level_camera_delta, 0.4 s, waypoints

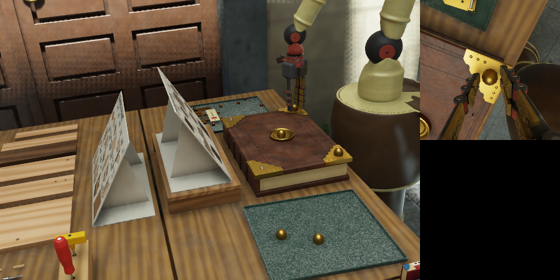R 278 747 1691, 0 100 0, 80 0 61, 38. Base. Camera 1720, -3 46 89, 100 7 0

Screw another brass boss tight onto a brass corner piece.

R500500500500500500480 B500500500
